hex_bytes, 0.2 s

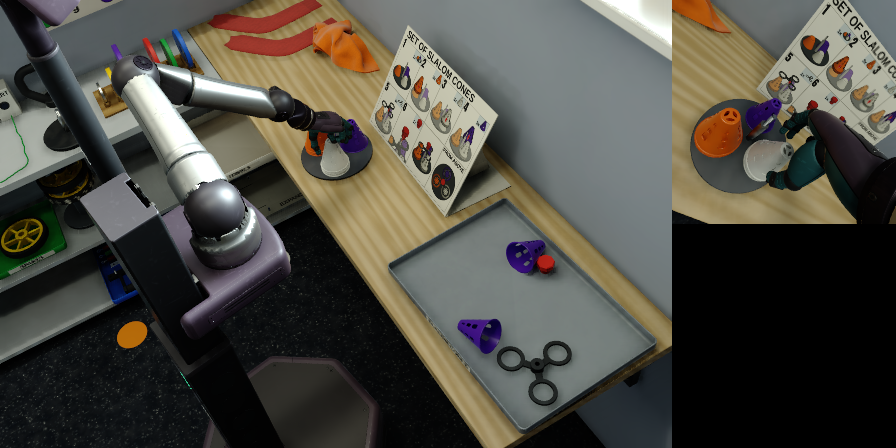R -223 1341 1408, 0 100 0, 88 0 48, 62, tips 15 8 125, 24 86 126, 7 85 125, -10 40 66, -22 39 59. Base. Camera 1434, -12 76 64, 99 16 0

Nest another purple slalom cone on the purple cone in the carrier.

8007FD84280080080058C800800800800800800800800800800800800800800800800800800
